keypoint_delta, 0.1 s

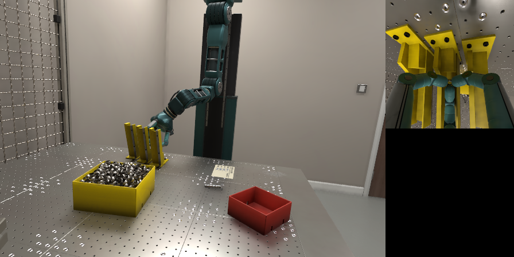R -163 263 946, -41 73 -55, 59 -25 -77, 10, tips 0 -13 136, 11 7 136, -11 7 136. Camera 328, 1 19 98, 100 -6 0

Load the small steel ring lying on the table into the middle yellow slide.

R497503496506498492495503507t500501499i495497497m505497496
